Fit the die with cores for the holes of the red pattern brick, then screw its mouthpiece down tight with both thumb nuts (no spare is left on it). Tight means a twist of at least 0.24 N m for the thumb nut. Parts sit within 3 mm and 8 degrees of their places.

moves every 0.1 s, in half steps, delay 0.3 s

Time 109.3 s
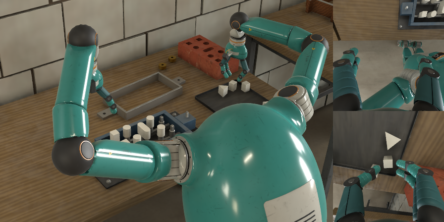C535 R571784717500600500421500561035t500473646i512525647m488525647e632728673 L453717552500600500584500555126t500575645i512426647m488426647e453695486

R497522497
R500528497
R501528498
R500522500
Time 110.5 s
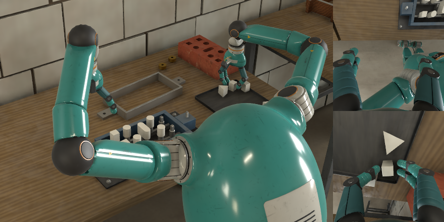C535 R571792717500600500421500561037t500472646i512527647m488527647e632731674 L453717551500600500584500555126t500575645i512426647m488426647e453695486

Rm500494500
Rt500506500i500495500m500494500
Rt500505500i500494500m500494500
Rt500505500i500495500m500494500
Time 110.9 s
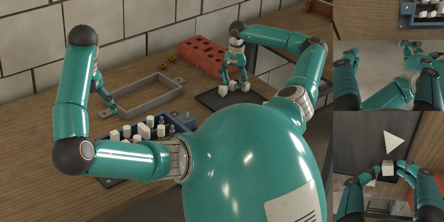C535 R571792717500600500421500561031t500476646i512524647m488524647e632731674 L453717551500600500584500555126t500575645i512426647m488426647e453695486

Rt500506500i500494500m500494500
Rt500501500i500494500m500499500
Rt500505498i500496499m500495498
Rt500514494i500491496m500489496
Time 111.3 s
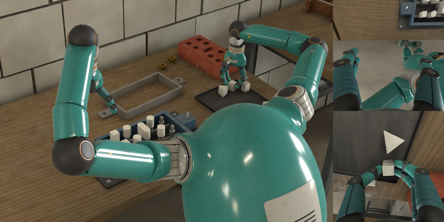C535 R571792717500600500421500561021t500480646i512519647m488519647e632731674 L453717551500600500584500555126t500575645i512426647m488426647e453695486

Rt500522490i500486493m500484493
Rt500522490i500484493m500483493
Rm500483493
hold
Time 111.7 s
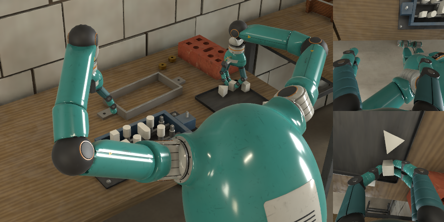C535 R571792717500600500421500561019t500481645i512517647m488518647e632731674 L453717552500600500584500555126t500575645i512426647m488426647e453695486

hold
R498492499
R498482499
R500464500
R501448498
R497430495
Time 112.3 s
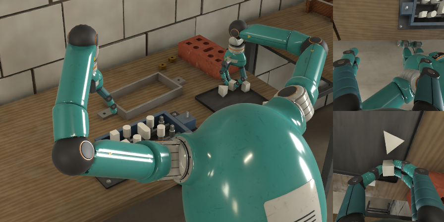C535 R571791717500600500421500561018t500482645i512517646m488517647e632731674 L453717552500600500584500555126t500575645i512426647m488426647e453695486

R491420485498502499500
R481422469498506499500
R469436455500506500500
R459456442500506500500
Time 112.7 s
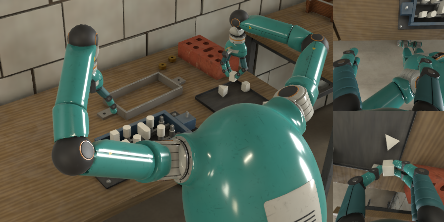C535 R570777715500600500421500562018t500482645i512517646m488517647e632726673 L453717552500600500584500555126t500575645i512426647m488426647e453695486

R451474433498508499500
R448486427500508500500
R448494425500506500500
R448496425499506502500
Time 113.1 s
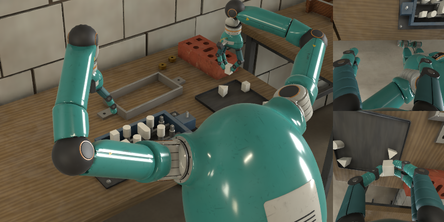C535 R564767705500600500424500565018t500482645i512517646m488517647e630723674 L453717551500600500584500555126t500575645i512426647m488426647e453695486

R448498425497508500500
R448498427497508500500e461494510
R445498425500506500500
R445496425500506500500
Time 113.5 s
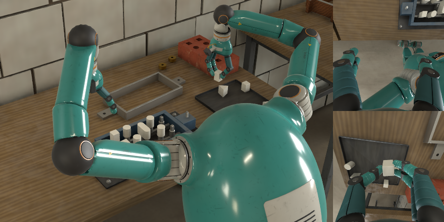C535 R551765687500600500428500570018t500482645i512517646m488517647e623723676 L453717551500600500584500555126t500575645i512426647m488426647e453695486

R446498426500508500500
R445498425499508502500
R446500423499508502500e435492504
R446498423499506502500
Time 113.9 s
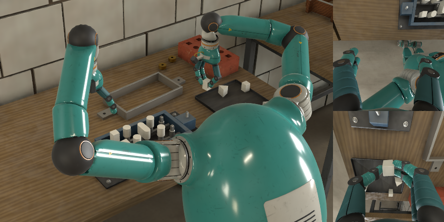C535 R540765673501600500432500573018t500482645i512517646m488517647e615722678 L453717551500600500584500555126t500575645i512426647m488426647e453695486

R448496425500506500500
R445492425500508500500
R446498426498508499500
R448502425499506502500
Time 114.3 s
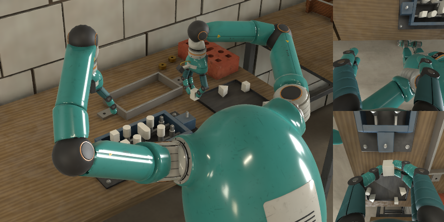C535 R529765657500600500436500577018t500482645i512517646m488517647e601721679 L453717551500600500584500555126t500575645i512426647m488426647e453696487

R451506427499506502500e428490481
R456518434
R463530447
R477536468
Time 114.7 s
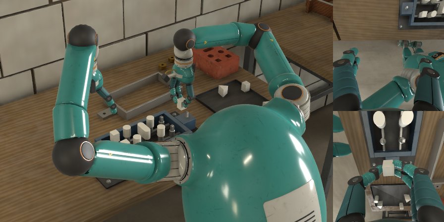C535 R517764640500600500440500580018t500482645i512517646m488517647e583719677 L453717552500600500584500555126t500575645i512426647m488426647e453696487

R488530486
R497520497
hold
R502502501
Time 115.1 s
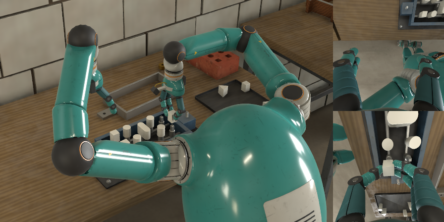C535 R510770631500600500441500581018t500482645i512517646m488517647e572720673 L453717551500600500584500555126t500575645i512426647m488426647e453696487

R500500500
hold
hold
hold
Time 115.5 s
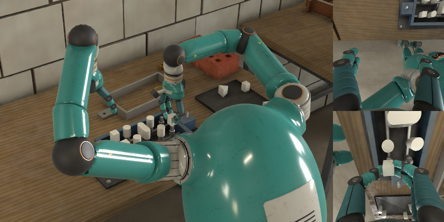C535 R510772631500600500441500581018t500482645i512517646m488517647e571722674 L453717551500600500584500555126t500575645i512426647m488426647e453696487

R502500501
R502502504503500500500
R499506504504500501500
R499508502
R500508500
R500510500
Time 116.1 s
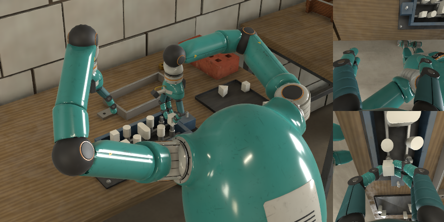C535 R510773631500600501441499581018t500482645i512517646m488517647e571722674 L453717551500600500584500555126t500575645i512426647m488426647e453696487

R500512500
R500512500
R500512500
R501512498
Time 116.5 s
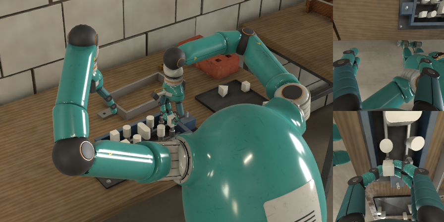C535 R510775631500600502441499581018t500482645i512517646m488517647e571723674 L453717551500600500584500555126t500575645i512426647m488426647e453696487

R500512500
R498510499
R498510499
R500510500
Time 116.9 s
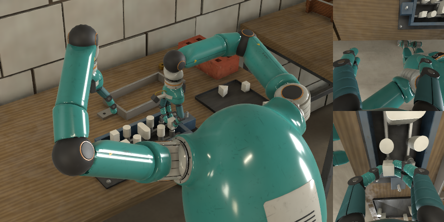C535 R511777631500600502441499581018t500482645i512517646m488517646e571725674 L453717552500600500584500555126t500575645i512426647m488426647e453696487

R500508500
hold
hold
R498502499t500516494i500488496m500487496
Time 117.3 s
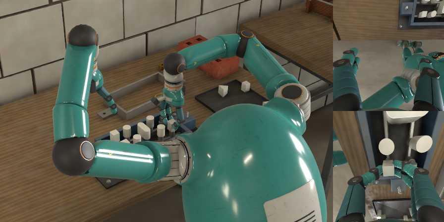C535 R511780631500600501441499581018t500482645i512517646m488517646e571726674 L453717552500600500584500555126t500575645i512426647m488426647e453696487

Rt500506498i500496499m500495499
Rt500499500i500501500m500501500
Rt500498500i500502500m500502500
Rt500497500i500503500m500503500
Rt500496500i500504500m500504500
Rt500492500i500508500m500508500
hold
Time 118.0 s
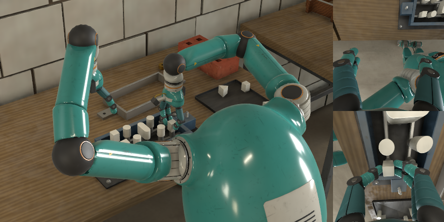C535 R510780631500600501441499581022t500480645i512519647m488519647e571726674 L453717551500600500584500555126t500575645i512426647m488426647e453696487

Rt500496500
hold
R502498501
R502492501498500499500
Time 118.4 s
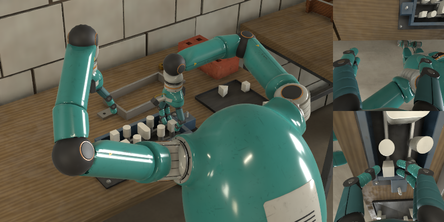C535 R510780631500600501441499581037t500472645i512526647m488527647e571726674 L453717551500600500584500555126t500575645i512426647m488426647e453696487

R502482501496500499500
R500466503
R505452507
R521450525
R541458548e558474513
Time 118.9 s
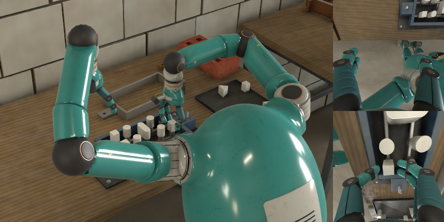C535 R511777631500600500441500581039t500472645i512528647m488528647e572725674 L453717551500600500584500555126t500575645i512426647m488426647e453696487

R554474561
R559490568
R559502570
R557504569
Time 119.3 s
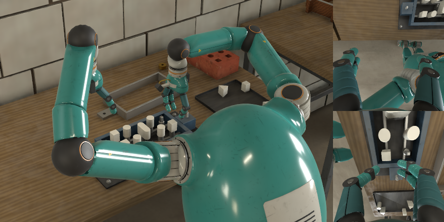C535 R515768637500600500441500581039t500472645i512528647m488528647e579720676 L453717551500600500584500555126t500575645i512426647m488426647e453696487

R557506566
R559506568
R560504566
R563502568e579496491
